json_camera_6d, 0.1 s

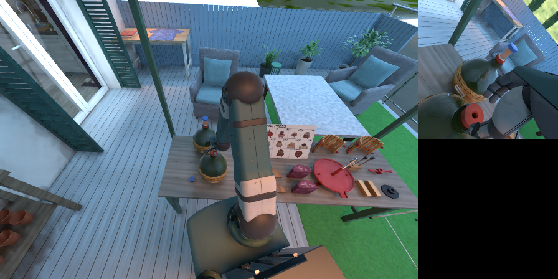R 27 62 926, 0 62 79, -20 -77 61, 51, tips 16 13 125, 21 79 126, 5 78 126. Base. Head -17 52. Camera 1804, 0 -62 -78
{"arm": {"position": [0.027, 0.062, 0.926], "rotation": [-0.979, 0.160, -0.123, -0.202, -0.770, 0.606], "gripper": 0.051, "thumb": [0.016, 0.013, 0.125], "index": [0.021, 0.079, 0.126], "middle": [0.005, 0.078, 0.126]}, "base": [0.000, 0.000, 0.000], "head": [-0.299, 0.902]}

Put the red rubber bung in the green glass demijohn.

{"arm": {"position": [0.027, 0.066, 0.931], "rotation": [-0.979, 0.160, -0.124, -0.203, -0.770, 0.605], "gripper": 0.042, "thumb": [0.016, 0.017, 0.125], "index": [0.021, 0.073, 0.126], "middle": [0.005, 0.073, 0.126]}, "base": [0.000, 0.000, 0.000], "head": [-0.298, 0.901]}
